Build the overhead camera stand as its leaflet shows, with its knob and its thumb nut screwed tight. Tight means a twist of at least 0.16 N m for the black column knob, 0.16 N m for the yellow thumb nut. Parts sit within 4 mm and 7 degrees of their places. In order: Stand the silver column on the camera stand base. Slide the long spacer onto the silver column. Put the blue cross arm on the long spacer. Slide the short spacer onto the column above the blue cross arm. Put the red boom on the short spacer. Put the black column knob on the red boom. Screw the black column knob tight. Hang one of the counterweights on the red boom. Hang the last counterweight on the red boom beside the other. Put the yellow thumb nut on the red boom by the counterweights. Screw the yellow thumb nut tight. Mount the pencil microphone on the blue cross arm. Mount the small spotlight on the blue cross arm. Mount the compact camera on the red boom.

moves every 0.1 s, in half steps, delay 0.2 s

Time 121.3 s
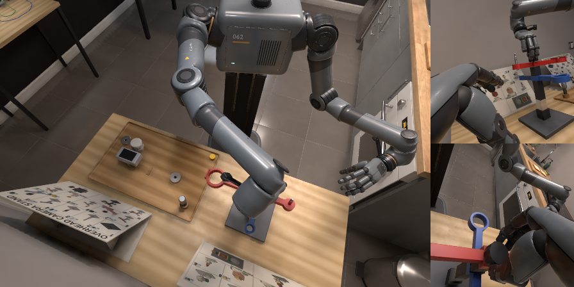C560 R538674305502600497575500567032t516522623i526572624m506570623r487541564e482621365 L617694326426567491547561564096t517513622i529394623m506393625r482393621e619689417

R500498500500526500500t502517496i499488498m500493499r500500497e457496503
R499498502500548500500t502518496i499487498
R496498502501574498500t503520495i499487497m500492498r500500497
R495498501501592498500t504523494i499486497m500491497e388484526
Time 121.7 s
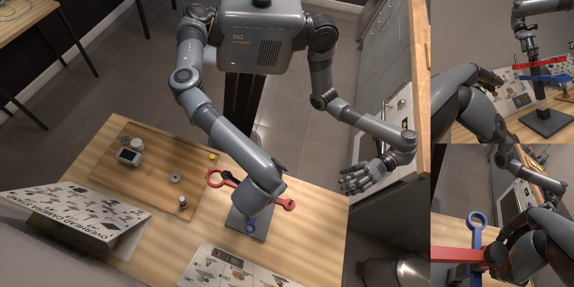C560 R539674305501600497583501556031t516523623i526572624m506568624r487541561e473621366 L617694326426567491547561564096t517513622i529394623m506393625r482393621e619689417

R495498501501596498500t504526492i499484496m500490496r500501497
R499498502499592497500t504528492m500490496
R502498501499584497500e449440528
R501498503499576497500r500501499
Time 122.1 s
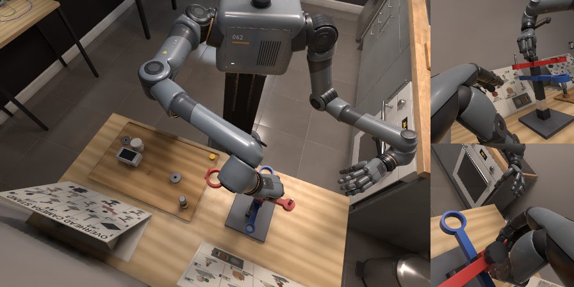C560 R537674305500600497600500493030t516523623i526571625m506567623r487541558e453616372 L617693326426567491547561564096t517513622i529394623m506393625r482393621e619690417

R499500502500572500500
R501498503501568498500e501450510
R501498503499568497500
R501500503498574499500
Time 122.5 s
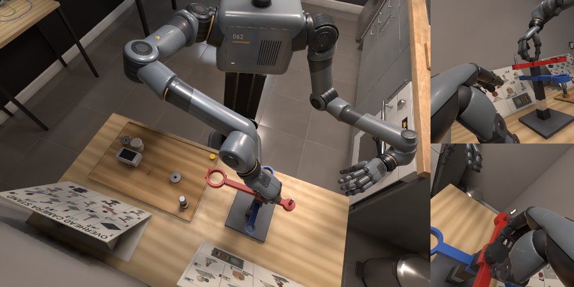C560 R537674305499600498576499436030t515523623i526571625m506568623r486543557e450603375 L617693326426567491547561564096t517513622i529394623m506393625r482393621e619689417

R501500503500584500500t505527492
R502500501500592500500e536502482
R502500501500596500500
R504500500500598500500
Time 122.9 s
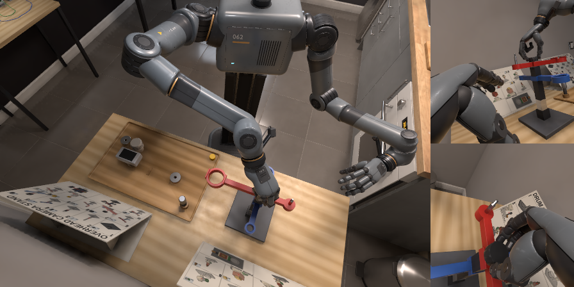C560 R537674306499600499534499406030t515523623i526571625m506568623r486543557e453603374 L617693326426567491547561564096t517513622i529394623m506393625r482393621e619689417

R504500500500598500500e580502473
R502500501501598503500
R502500501501598503500
R502500501500584500500
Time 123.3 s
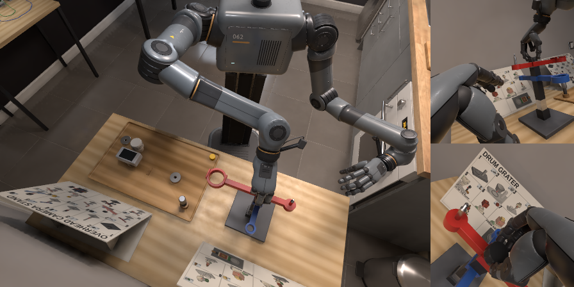C560 R537674306500600500463500407030t516523623i526571625m506567623r486543557e469604368 L617693326426567491547561564096t517513622i529394623m506393625r482393621e619689417

R502500501500564500500e560510493
R499500502502540501500
hold
Rt505523494i499486497m500492498
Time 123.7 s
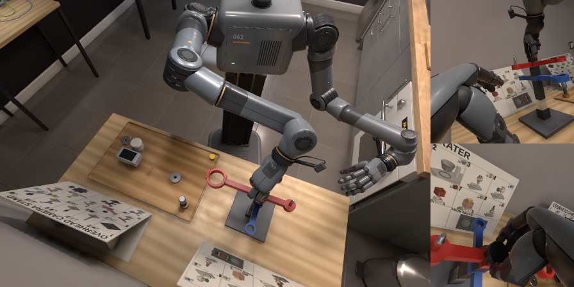C560 R538674306500600500419500441030t516523623i526571625m506567623r486543557e481606366 L617693326426567491547561564096t517513622i529394623m506393625r482393621e619689417

R500498500t505518495i499488497m500494498
hold
R501500498500502500500
Rt502513497i499491498m500496498
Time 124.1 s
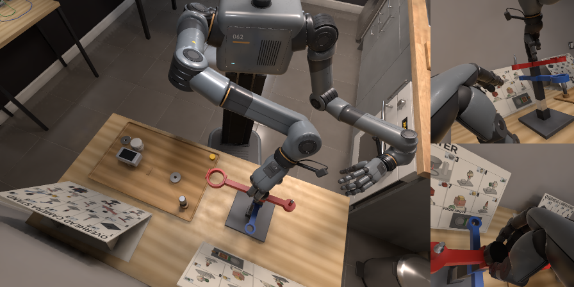C560 R537674307500600501417500444030t518523623i526572625m506567623r486543557e482607366 L617693326426567491547561564096t517513622i529394623m506393625r482393621e619689417

R500496500t500504500i500497500m500499500
R500494500500494500500t500499500i500501500m500501500
R500496500500478500500t500499500i500501500m500501500
R500498500499456502500t500499500i500502500m500502500
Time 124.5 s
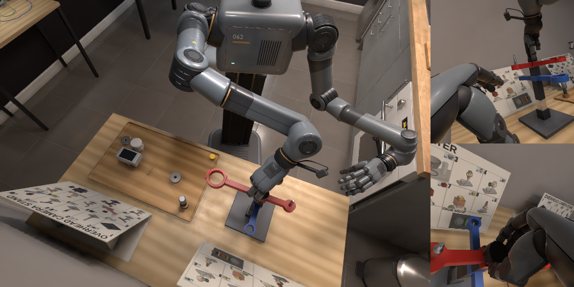C560 R537674306500600501417500444032t518521624i526573625m506568624r486543557e482606366 L617693326426567491547561564096t517513622i529394623m506393625r482393621e619689417

R500498500499430502500t500498500i500502500m500503500
R500500500500412500500t500494500i501506500m500507500r500499502e422484515
R497502501500406500500t499491500i501508500m500512501r500499505
R497502501500404500500t499493500i501505500m500511501r500498506e416492525
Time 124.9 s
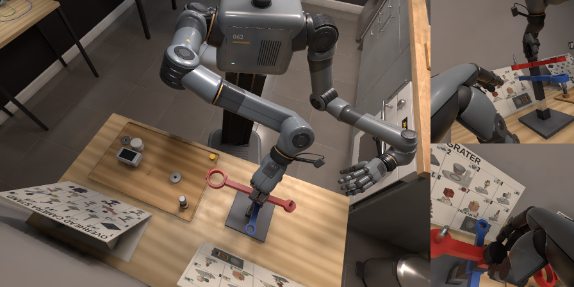C560 R538673306498600500446499416037t518520624i526575625m506571624r486543557e470604368 L617693326426567491547561564096t517513622i529394623m506393625r482393621e619689417

R497502501500404500500m500505501r500499506
R500500500500402500500m500501500r500499505e437500526
R501502498501404498500
R499502497501408498500r500500502e471486518
